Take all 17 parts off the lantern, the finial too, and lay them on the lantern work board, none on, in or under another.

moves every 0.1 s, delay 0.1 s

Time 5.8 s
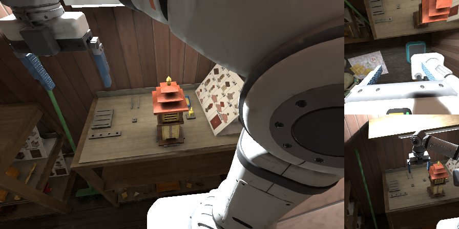C547 R450547314500600500600500508110e526514267 E494546

hold
R504501505500502500500
R510503513500506500500
R519506523500510500500
R525508531500514500500
R529509536500516500500
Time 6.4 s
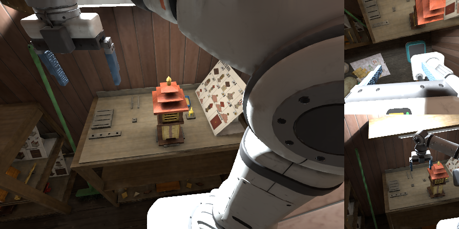C547 R455549320500600500600500498110e527514267 E494546

R529510538500517500500
R529510538500517500500
R528509537501516500500
R528509537501516499500
R529510537501517499500
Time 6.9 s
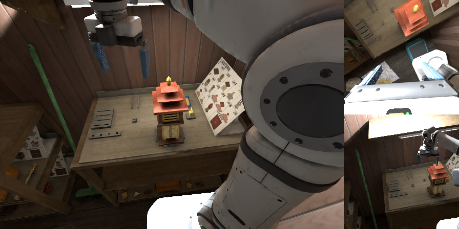C547 R470554339500600500595500470110e528514269 E494546

R529511538500517499500
R529511538500516500500
R527509536500515500500
R524508533501514500500
R519506526501511499500
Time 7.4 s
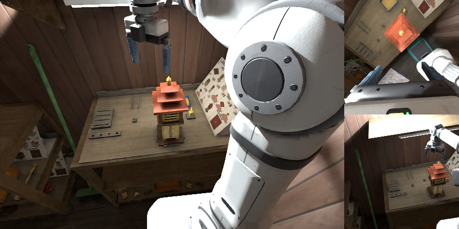C547 R484559358500600499583500444110e526515275 E494546

R514504518501508499500
R508502510500505499500
hold
hold
hold
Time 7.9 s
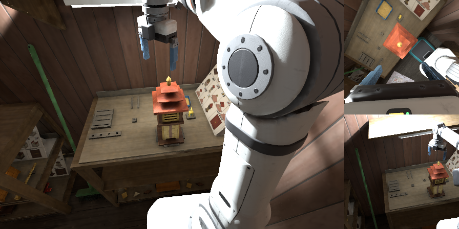C547 R489561364501600499576499435110e526516280 E494546

hold
R501500501500501500500
R506501507501504499500
R514502515502507498500
R522504524502511497500
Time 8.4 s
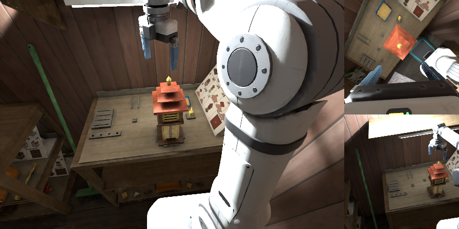C547 R491561366501600500574499433110e526516281 E494546

R528505530502514496500
R530507533502516495500
R530507533503516495500
R530506532503516495500
R530505531503516495500
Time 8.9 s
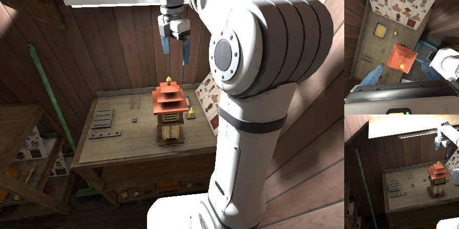C547 R505564381509600503555497416110e525518290 E494546

R531505531503516494500
R532507534503516494500
R538512545503517495500
R504505510499500500500
hold
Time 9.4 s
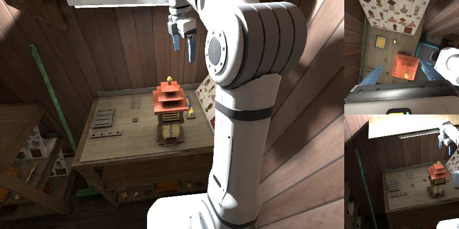C547 R513564389514599504542497409110e526520300 E494546

hold
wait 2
R502504505
R503504502
R503504498
R500501504 E500498
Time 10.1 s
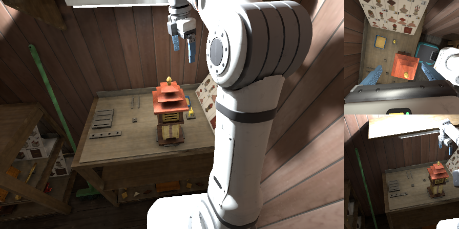C547 R512564387514599503542497409110e526520296 E494546

E503481
E508452
E514418
E517394
E518389
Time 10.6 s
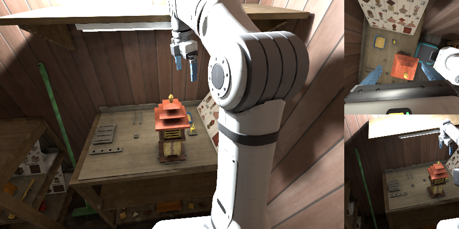C538 R516568385514599502540496408110e526524295 E496538

E515405
E510438
hold
hold
hold
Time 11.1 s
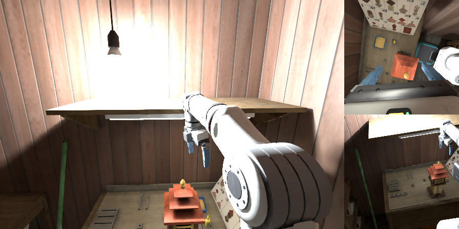C513 R526579382514599502534497406110e531535291 E500513

hold
hold
hold
R498504501500496501500
R497506496500492502500
R496508488500488503500
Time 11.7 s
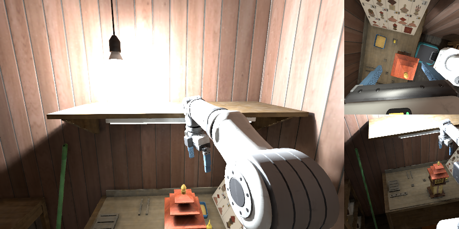C513 R526581381514599502537497407110e532535289 E500512

R496506482500486504500
R495506483500484504500
R494507489500484503491
R493506492499483502500
R493505494499483501484
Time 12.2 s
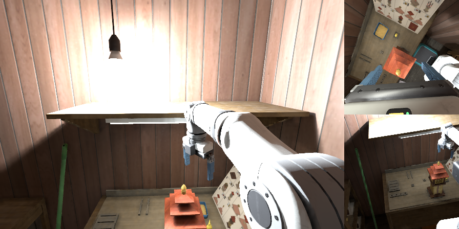C513 R523584374507600505560500420110e533533280 E500512

R493504497498483501500
R493504499498484501488
R492504499499484501500
R492504499499484500493
R492504499499483500500
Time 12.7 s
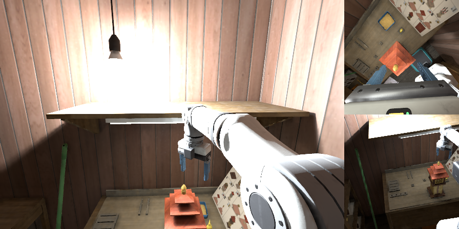C513 R520587373504600504581499441082e533532279 E500512

R493504499498483501493
R493504499498484501500
R493504498499484501493
R492504499499483501500
R492504499499483501493
